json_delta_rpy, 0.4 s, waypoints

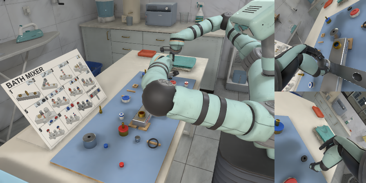R 541 -372 111, 0 0 -100, 31 -95 0, 33, tips 12 8 104, 12 70 106, 5 37 62. L 546 -2 109, 0 0 -100, -80 60 0, 27, tips 14 -20 104, 20 -58 105, 5 -60 105. Base. Camera 264 759 587, 36 -79 -50, -92 -40 -3

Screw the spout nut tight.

{"right": {"position": {"x": -0.1, "y": 0.1, "z": 0.1}, "rotation": {"roll": -0.1, "pitch": 0.0, "yaw": 0.0}, "grip": 0.41, "thumb": {"thumb_x": 0.2, "thumb_y": 0.3, "thumb_z": 0.0}, "index": {"index_x": 0.0, "index_y": 0.2, "index_z": 0.0}, "middle": {"middle_x": 0.0, "middle_y": 0.1, "middle_z": -0.8}}, "left": {"position": {"x": 1.0, "y": 2.3, "z": -0.4}, "rotation": {"roll": 0.0, "pitch": 0.4, "yaw": -29.1}, "grip": 0.15, "thumb": {"thumb_x": -0.3, "thumb_y": -16.0, "thumb_z": -4.1}, "index": {"index_x": -1.2, "index_y": 9.3, "index_z": -2.4}, "middle": {"middle_x": 0.5, "middle_y": 10.9, "middle_z": -3.7}}, "base": {"forward": 0.1, "left": 0.0, "turn_left": 0.0}}
